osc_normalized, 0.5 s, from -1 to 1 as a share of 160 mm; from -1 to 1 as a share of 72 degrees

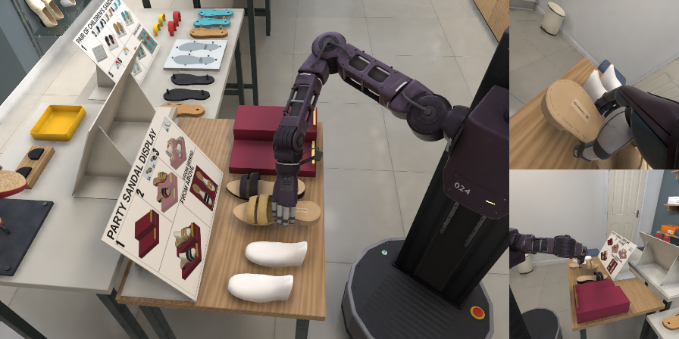R 340 -352 62, 0 0 -100, 81 58 0, 56, tips 13 5 105, 18 72 105, 3 75 105, -11 78 102, -23 71 92. Base. Camera 835 29 916, -47 -48 -74, -68 73 -5

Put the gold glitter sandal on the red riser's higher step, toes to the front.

[-0.002, 0.001, 0.082, 0.000, 0.000, 0.000, -0.04, 0.000, 0.000, 0.000, 0.000, 0.000, 0.000, 0.000, 0.000, 0.000, 0.000, 0.000, 0.000, 0.000, 0.000, 0.000, 0.000, 0.000, 0.000]
